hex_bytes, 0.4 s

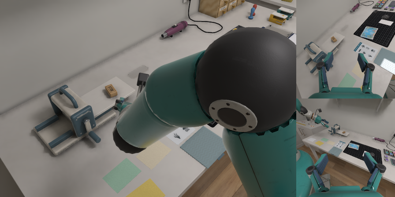R 538 395 491, -89 27 37, 35 -13 93, 96. L -46 503 494, -3 53 84, 96 26 -13, 70. Camera 743, -2 69 72, 100 2 0

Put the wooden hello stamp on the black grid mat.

80080080080080080000084C66CC1E93852A66F455
